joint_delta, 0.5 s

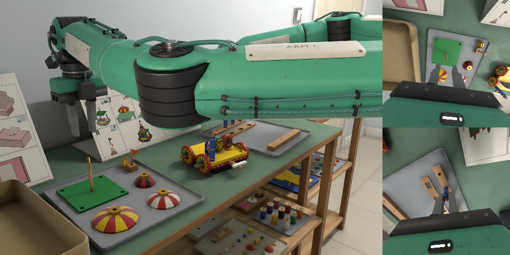R joints 91 29 -103 66 -84 78 -35, 739 -221 78, 0 1 -100, 95 -31 0, 13. L joints 86 34 -76 55 80 -98 8, 769 358 169, 0 0 -100, -19 -98 0, 30. Torso joints 616. Base. Camera 129 815 436, 56 -76 -33, -81 -59 0

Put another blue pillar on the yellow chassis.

R539493502517520531521487 L502500500500501498500500 T498 B500500500
